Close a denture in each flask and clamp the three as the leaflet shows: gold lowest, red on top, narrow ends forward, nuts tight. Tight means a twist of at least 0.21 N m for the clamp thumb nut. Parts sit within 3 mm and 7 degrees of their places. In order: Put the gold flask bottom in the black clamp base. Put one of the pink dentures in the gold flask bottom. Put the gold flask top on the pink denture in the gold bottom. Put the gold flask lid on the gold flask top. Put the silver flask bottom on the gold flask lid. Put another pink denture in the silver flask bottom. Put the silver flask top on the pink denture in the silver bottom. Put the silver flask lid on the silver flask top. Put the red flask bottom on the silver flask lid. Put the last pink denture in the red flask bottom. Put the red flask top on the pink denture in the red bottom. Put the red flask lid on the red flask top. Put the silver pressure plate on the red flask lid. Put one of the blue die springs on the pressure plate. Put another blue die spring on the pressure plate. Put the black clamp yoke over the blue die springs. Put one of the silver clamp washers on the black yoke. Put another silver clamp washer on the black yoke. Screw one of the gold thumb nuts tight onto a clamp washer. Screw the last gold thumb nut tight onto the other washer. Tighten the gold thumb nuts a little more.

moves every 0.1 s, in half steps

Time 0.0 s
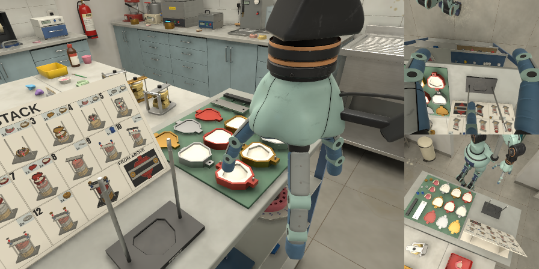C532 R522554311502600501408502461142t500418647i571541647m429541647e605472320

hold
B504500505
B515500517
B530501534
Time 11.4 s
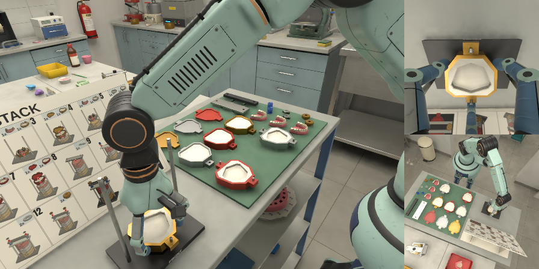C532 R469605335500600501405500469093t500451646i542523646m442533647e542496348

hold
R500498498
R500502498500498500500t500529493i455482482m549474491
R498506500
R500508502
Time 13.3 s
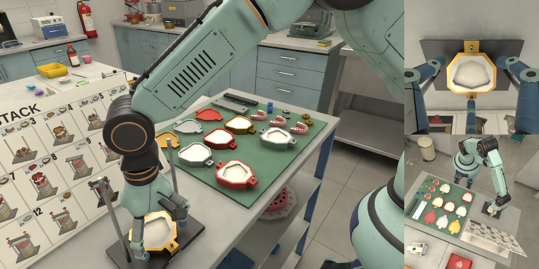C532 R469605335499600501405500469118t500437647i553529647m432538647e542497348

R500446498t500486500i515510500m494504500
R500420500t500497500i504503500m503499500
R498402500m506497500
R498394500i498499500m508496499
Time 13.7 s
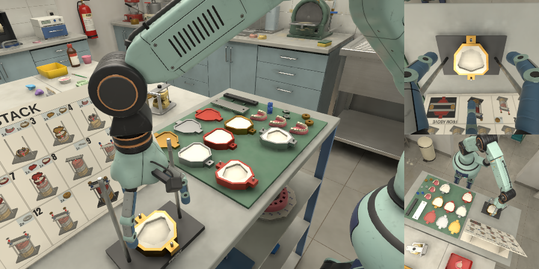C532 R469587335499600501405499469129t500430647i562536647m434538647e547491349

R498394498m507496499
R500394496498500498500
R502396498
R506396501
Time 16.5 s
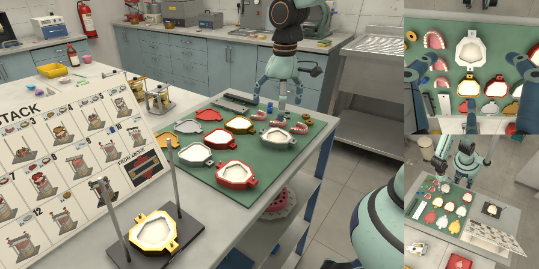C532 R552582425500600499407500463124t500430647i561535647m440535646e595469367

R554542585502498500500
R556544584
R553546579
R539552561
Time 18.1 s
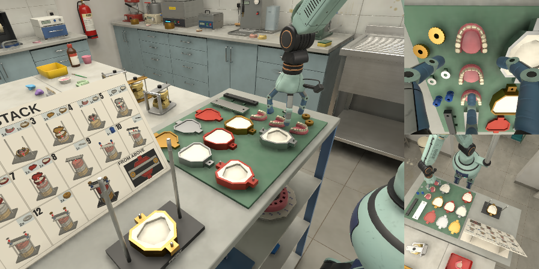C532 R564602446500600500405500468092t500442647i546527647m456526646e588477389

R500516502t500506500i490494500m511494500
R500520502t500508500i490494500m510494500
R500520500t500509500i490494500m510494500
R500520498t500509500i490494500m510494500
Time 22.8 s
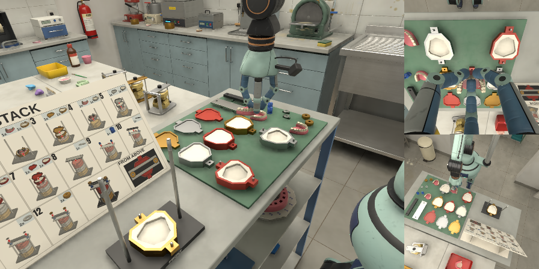C532 R529571401500600501405501469009t500487645i510505646m488506647e596468362

R439456426500502502500
R439458424
R439458422
R439458424
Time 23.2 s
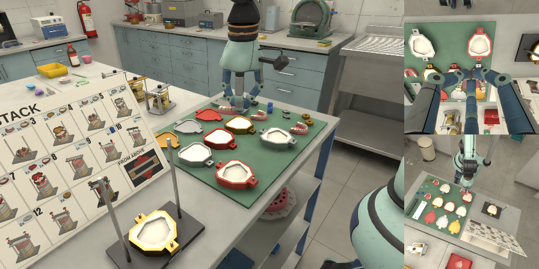C532 R516561384500600502405500470009t500487645i510505646m488506647e594468361

R435460423
R437460426
R439462424
R439466422t500506497i485498493
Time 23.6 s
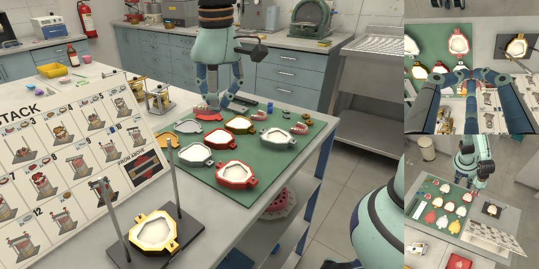C532 R502552368500600502405500470009t500487645i510505646m488506647e587470360

R441472422
R439482420498502500500
R436492417
R434498417
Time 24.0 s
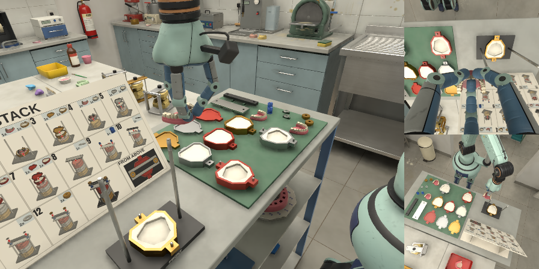C532 R489547350500600501404501471009t500487645i510505646m488506647e574474356

R436502417
R439518422
R444538429
R465566455
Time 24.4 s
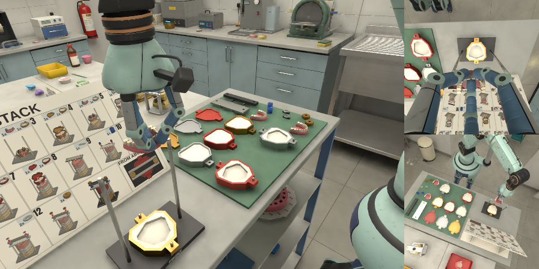C532 R475551333501600501404501471009t500487645i510505646m488506647e560481349

R486590480t499506497i485499493m518492489
R499602496
R502606500
R502604502
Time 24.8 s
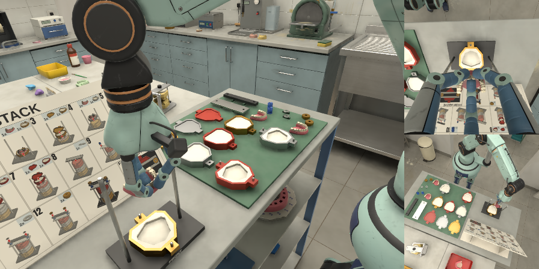C532 R474570330500600501404501471009t500487645i510505646m488506647e555485348

R502606502500500502500
R500592504
R498578504
R498560500
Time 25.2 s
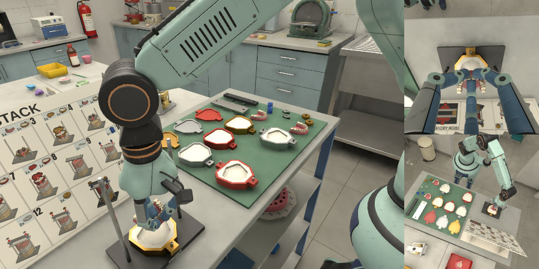C532 R474591331500600501404500471009t500487645i510505646m488506647e549490347

R500542498
R502526500t499505498m519492489
R502514502
R500506500
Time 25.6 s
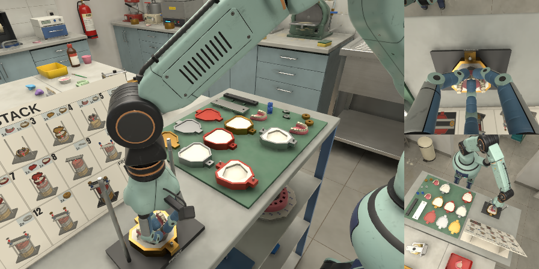C532 R474600331500600501404500471009t500487645i510505646m488506647e546492347

R500502500
hold
hold
R500502500502500502500
R502504502503500508500
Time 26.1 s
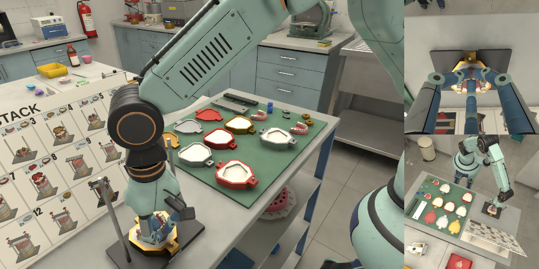C532 R474601331499600501404499471009t500487645i510505646m488506647e546492347

R502506502501500508500
R500508500t499505498m520493489
R498512500
R498512500
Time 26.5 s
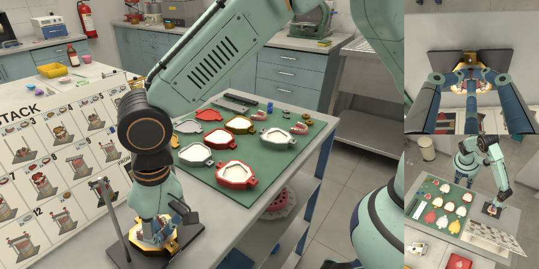C532 R474603331495600502405496471009t500487645i510505646m488507647e547492347

R500512500
R500512500
R500508500
R500500500
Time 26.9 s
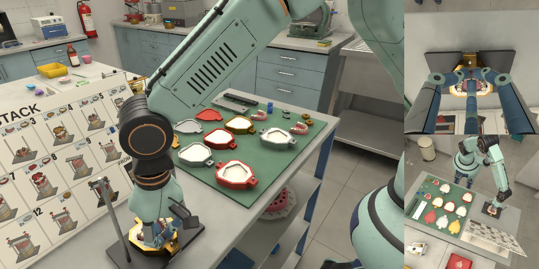C532 R474604331495600502405496471009t500487646i510505646m488507647e546492347

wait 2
Rt499504498i486498494m520493488
Rt499504498
Rt499504498
Rt499504498i487497494m519492489
Rt499502499i493499497m510496495
R500500500t500499500i500501500m500501500
R500498500t500498500i502502500m498501500
Rt500496500i504503500m497502500
R500492500t500488500i512508499m490506499
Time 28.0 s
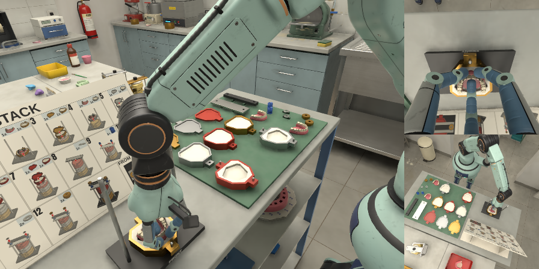C532 R474604331495600502405496471015t500484646i513507647m486508647e546492347

R500484500t500477500i523514499m478513498
R500468500t500468501i529517500m472516499
R500452500t500467501i530517501m471517500
R500430500i520512500
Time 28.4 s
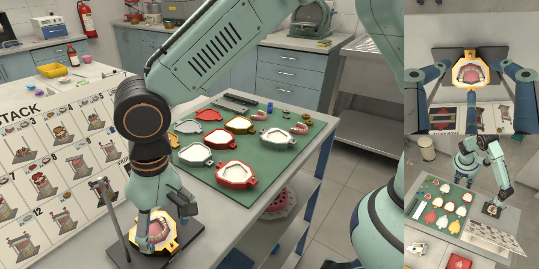C532 R474597331495600502405496471076t500453647i539522647m461523647e549490347

R498410500
R498400500
R498400500
R500398500
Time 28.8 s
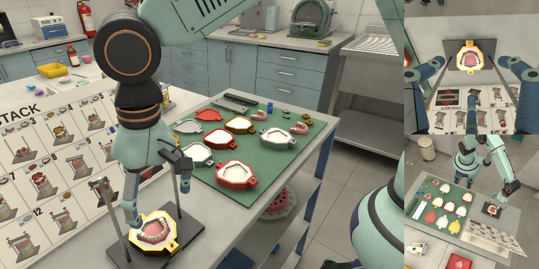C532 R473576331495600502405495471100t500442647i550529646m450529647e556484348

R500392500
R505396511
R511406528
R520434551
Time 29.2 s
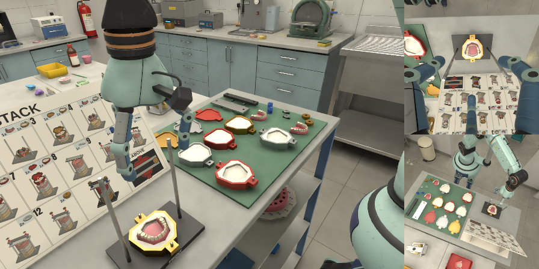C532 R475552335495600501405495471100t500442647i550529646m450529647e562480350

R533470577
R541494590500500498500
R545498592
R545504592500498498500
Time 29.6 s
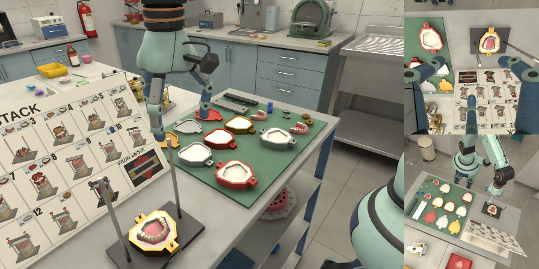C532 R483550352495600501405496470100t500442647i550529646m450529647e572475357

R541510592
R541522592
R541534590502500496500
R541540588
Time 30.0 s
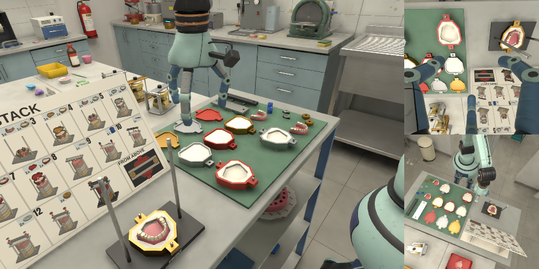C532 R492555372497600501405497469100t500442647i550529646m450529647e578472361

R540540586500500498500
R540542584
R538544585
R536542585502498498500
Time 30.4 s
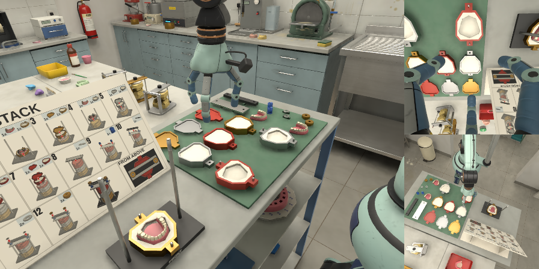C532 R502565393497600500405498469100t500442647i550529646m450529647e581472366

R539542588
R540542586500500498500
R538542585500500498500
R540544586
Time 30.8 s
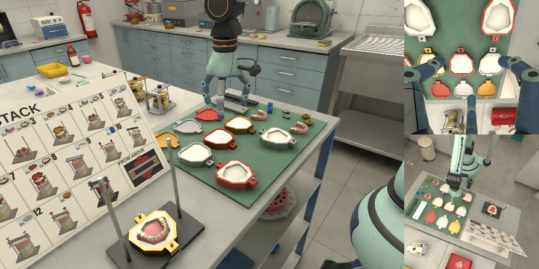C532 R510575412498600500405498468100t500442647i550529646m450529647e579474372

R540544586
R540546586502498498500
R538544587
R536546585500500498500
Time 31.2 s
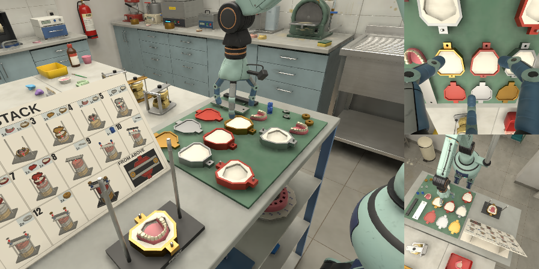C532 R519584431499600500405499467100t500442647i550529646m450529647e577478380

R536550583
R530556570
R518558549
R509550527
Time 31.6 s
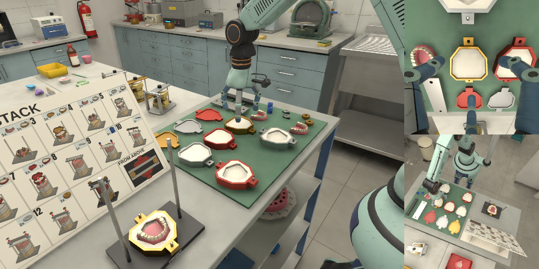C532 R525596444500600499405500468100t500442647i550529646m450529647e573484391

R503536510
R501520504
R500508500
hold
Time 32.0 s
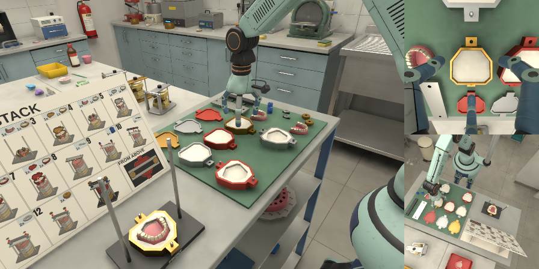C532 R525600445500600500405500468100t500442647i550529646m450529647e571486393

hold
R500500500
R502510500
R504522502
R502526502
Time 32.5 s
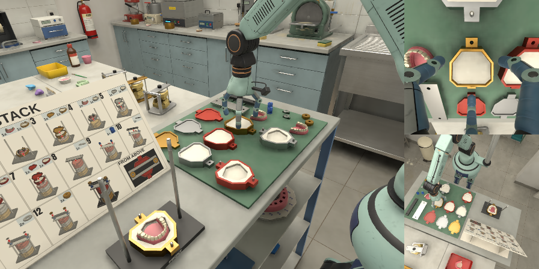C532 R525603445500600500405500468100t500442647i550529646m450529647e571487394

R500524500
R500518500
R500512500
hold
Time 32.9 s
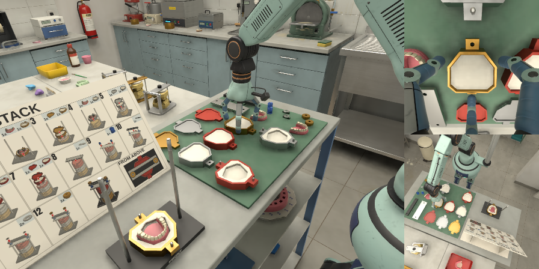C532 R525607446500600500405500468100t500442647i550529646m450529647e570489395

hold
hold
R500502500
R500504498
hold
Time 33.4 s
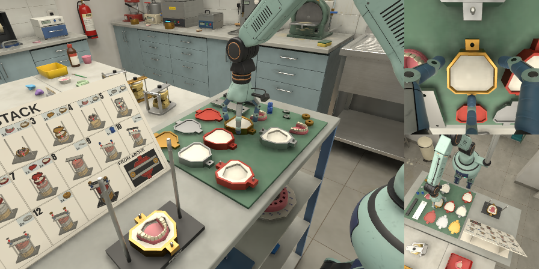C532 R525607445500600500405500468100t500442647i550529646m450529647e569489395

hold
hold
Rt500513500i489494500m510494500
R502500500
Ri489494500m510494500
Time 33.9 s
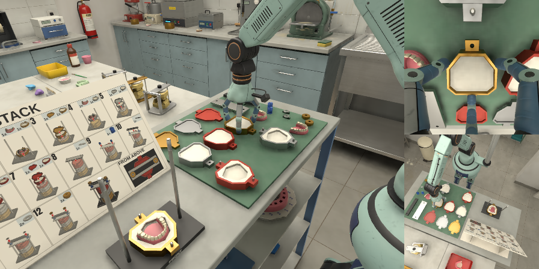C532 R525608445500600500405500468085t500450647i544526647m456526647e569489395

Rt500494499i499499500m501500500
Rt500504499i488492498m513493498
Rt500515498i476485495m525486495
Rt500524496i467481490m533481490
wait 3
Ri468484490
hold
hold
R500492500
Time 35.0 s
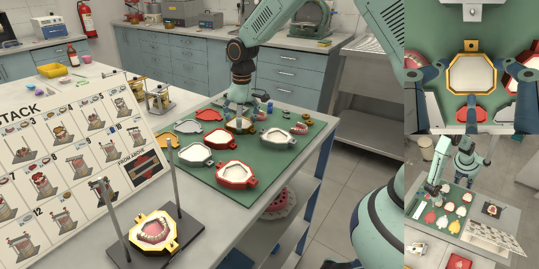C532 R525608445500600500405500468082t500450647i543523646m457524646e569489395

R500482500
R497464496
R492450487
R482440468
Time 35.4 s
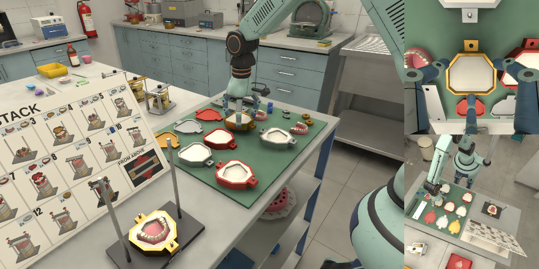C532 R525601444500600500405500468082t500450647i542523646m457524646e571486392

R472436448
R464438431
R462444421i468485491
R462450415
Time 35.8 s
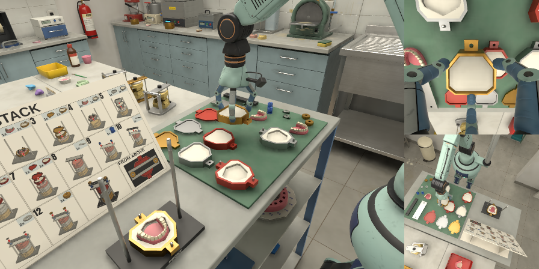C532 R517588430500600500405500468082t500450647i542523646m457524646e574480382

R462454415
R460456414
R457452412
R456452416
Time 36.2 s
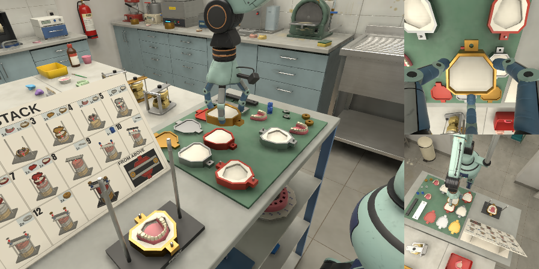C532 R509578411500600501405500468082t500450647i542524646m457524646e576476373

R456452418
R456452418
R454452418
R454452418
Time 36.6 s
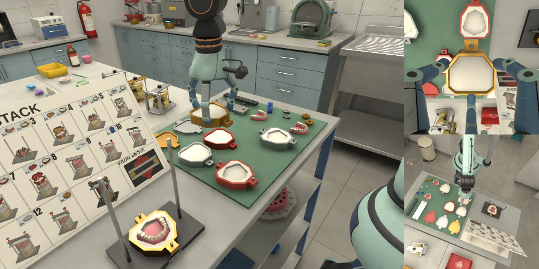C532 R500569395500600501405500468082t500450647i542523646m457524646e576474367

R458454418498502500500i468485491m533484490
R458452418
R458452420
R456450420
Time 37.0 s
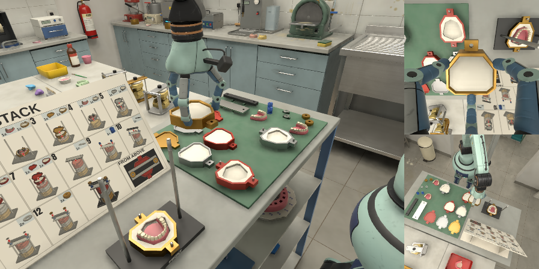C532 R491559377500600500405500469082t500450647i542523646m457524646e573475363

R454450418
R458452416
R459452412
R457462410
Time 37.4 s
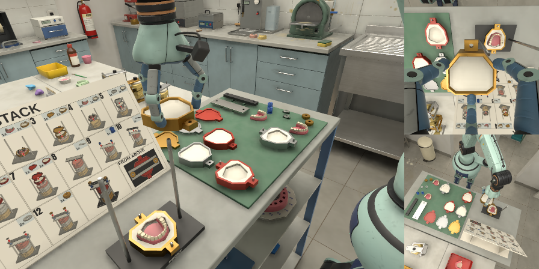C532 R480547356500600500405500469082t500450647i542523646m457524646e566478357

R457478410i467486491
R458504416
R461530427
R474564452
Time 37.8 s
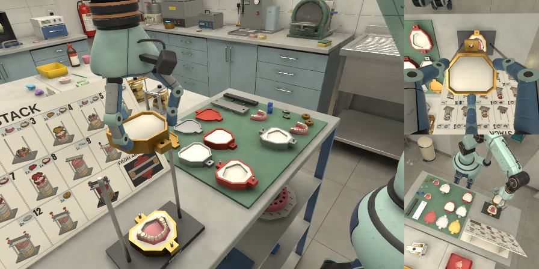C532 R471548338501600500405501469082t500451647i542524646m457524646e556484350

R489592478
R499604496
R502604500
R502604500
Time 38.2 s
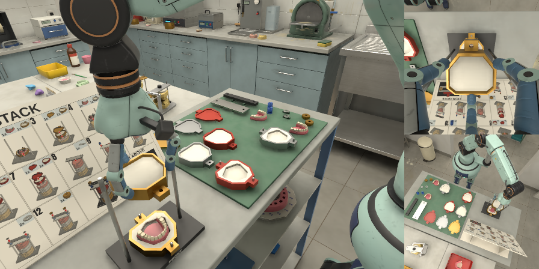C532 R469570335500600500405500469082t500451647i542524646m457524646e552487349

R502604502
R502590502
R502574502
R502554500
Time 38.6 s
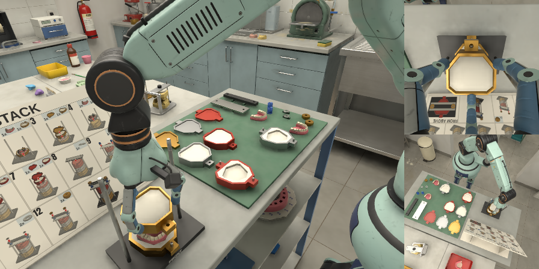C532 R469591335500600500405500469082t500451647i542523646m457524646e547492349

R502538500i467487491
R500522500
R502512500
hold
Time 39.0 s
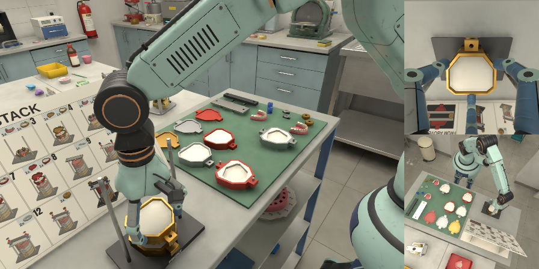C532 R469597335500600500405500469082t500451647i542524646m457524646e545493349

R500498500
hold
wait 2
R502500498
R502502498
